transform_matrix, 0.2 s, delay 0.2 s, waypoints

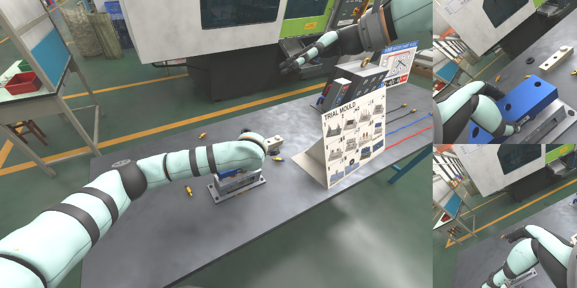R 507 -102 478, -18 86 -48, 92 -3 -40, 81, tips 13 -10 103, 18 89 104, 3 89 105. L 523 -23 142, 10 -14 -99, -86 -51 -1, 49, tips 12 -11 105, 17 -73 107, 4 -73 106. Base. Camera 127 7 611, 71 8 -69, 10 -99 -1
right matrix: 0.356 0.917 -0.181 0.507 0.514 -0.030 0.857 -0.102 0.781 -0.398 -0.482 0.478; gripper: 0.081; thumb: 0.013 -0.010 0.103; index: 0.018 0.089 0.104; middle: 0.003 0.089 0.105
left matrix: 0.499 -0.861 0.097 0.523 -0.850 -0.509 -0.139 -0.023 0.169 -0.013 -0.985 0.142; gripper: 0.049; thumb: 0.012 -0.011 0.105; index: 0.017 -0.073 0.107; middle: 0.004 -0.073 0.106
base: 0.000 0.000 0.000

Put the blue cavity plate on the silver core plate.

right matrix: 0.356 0.917 -0.179 0.506 0.514 -0.032 0.857 -0.102 0.781 -0.397 -0.482 0.478
left matrix: 0.488 -0.865 0.118 0.519 -0.846 -0.502 -0.181 -0.023 0.216 -0.012 -0.976 0.144; gripper: 0.035; thumb: 0.016 -0.051 0.091; index: 0.017 -0.052 0.106; middle: 0.004 -0.050 0.100
base: 0.000 0.001 0.000
